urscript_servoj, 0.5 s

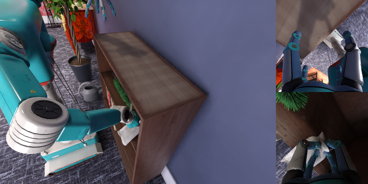R joints 35 81 -70 99 -128 21 -51, 468 -454 795, 56 15 -81, 20 -98 -4, 9, tips 0 -11 119, 10 0 119, 0 12 119, -10 0 118. L joints 124 25 -81 68 -56 97 -19, 418 -26 1225, 0 0 -100, 0 -100 0, 126, tips 0 73 123, 73 0 123, 0 -73 123, -73 0 123. Torso joints 470. Camera 248 -810 1411, 36 64 -68, 90 -43 7
servoj([0.6071, 1.4101, -1.2261, 1.7289, -2.2289, 0.3622, -0.8817]) # right
rq_move(237) # right
set_thumb([0.000, -0.011, 0.119]) # right
set_index([0.010, 0.000, 0.119]) # right
set_middle([0.000, 0.012, 0.119]) # right
set_ring([-0.010, 0.000, 0.118]) # right
servoj([2.1644, 0.4381, -1.4108, 1.1904, -0.9828, 1.6924, -0.3367]) # left
rq_move(0) # left
set_thumb([0.000, 0.073, 0.123]) # left
set_index([0.073, 0.000, 0.123]) # left
set_middle([0.000, -0.073, 0.123]) # left
set_ring([-0.073, 0.000, 0.123]) # left
set_torso([0.470])

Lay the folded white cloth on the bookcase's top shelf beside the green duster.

servoj([0.6073, 1.0913, -1.0757, 1.3908, -2.4778, 0.3760, -0.8206]) # right
rq_move(255) # right
set_thumb([0.000, 0.012, 0.102]) # right
set_index([-0.022, 0.000, 0.089]) # right
set_middle([0.000, -0.022, 0.090]) # right
set_ring([0.020, 0.000, 0.092]) # right
